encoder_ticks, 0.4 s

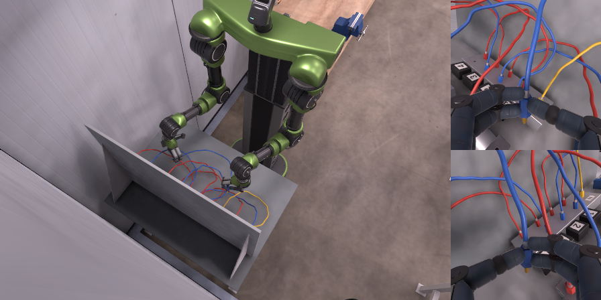R joints 9 -10 121 -10 -102 -77, 444 -229 1054, 36 43 -83, 25 81 53, 3, tips 0 -9 127, 12 10 130, -12 12 132. L joints -17 -7 121 -13 -112 -57, 437 86 1069, 29 -45 -85, -23 83 -52, 3, tips 0 10 127, 12 -10 131, -12 -12 132. Torso joints 828. Base. Camera 880 404 2692, -34 -25 -91, -53 85 -3
2152,1930,3419,1937,891,1170,3,0,-9,127,12,10,130,-12,12,132,1856,1968,3420,1905,776,1396,3,0,10,127,12,-10,131,-12,-12,132,828,0,0,2048

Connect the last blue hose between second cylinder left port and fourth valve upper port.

2098,2013,3165,1968,1111,1065,0,0,9,113,12,-6,120,-12,-7,119,1867,2132,3284,1828,780,1150,0,0,-8,113,12,7,120,-12,8,119,828,0,0,2048
